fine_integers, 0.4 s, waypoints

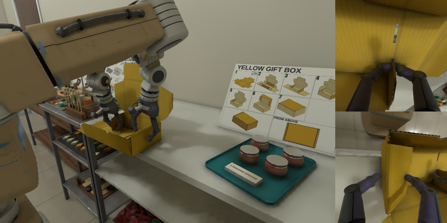R 452 -98 857, -1 27 -96, -3 96 27, 56, tips 0 -33 146, 0 39 146. L 475 107 816, 27 8 -96, -22 97 2, 0, tips 0 8 143, 0 -4 144. Base. Camera 4 -608 1178, 71 62 -33, 65 -76 -3
45184,-9756,85706,464,-31055,-4244,5582,0,-3348,14572,0,3894,14611,47501,10677,81612,-3194,28408,771,0,0,813,14278,0,-450,14396,0,0,0

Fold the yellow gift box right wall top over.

44834,-9731,86674,487,-30776,-5960,3731,0,-2784,14450,0,2519,14484,47487,10653,80300,-3236,28461,671,0,0,-1621,12879,0,3273,11717,3,4,3
